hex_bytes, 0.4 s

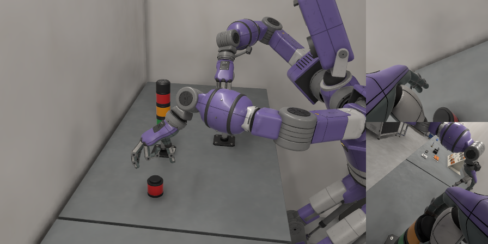R 170 534 1331, 3 100 -1, -23 -1 -97, 42, tips 15 15 125, 24 72 125, 7 72 125, -10 43 56. L -76 602 988, 0 100 0, 98 0 21, 92, tips 15 6 125, 24 -100 126, 6 -101 125, -10 -40 66. Base. Camera 718, 1 43 90, 100 -1 0

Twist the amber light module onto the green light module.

8007FD824800800800B898008008008008008008008008008008008008008008008008008000AA800800800800800800800800800800800800800800800
